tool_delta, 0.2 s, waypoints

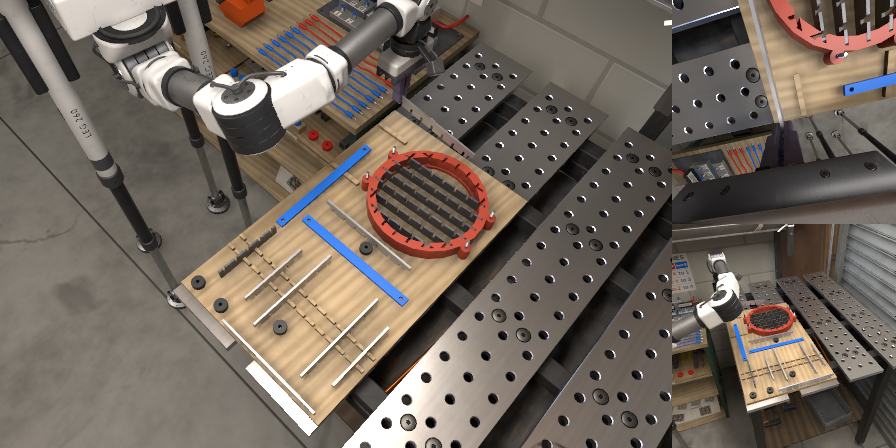R 141 766 781, 0 100 0, -70 0 -71, 4. Base. Camera 859, 1 85 52, 100 -1 0

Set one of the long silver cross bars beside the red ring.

R500500510500504500497
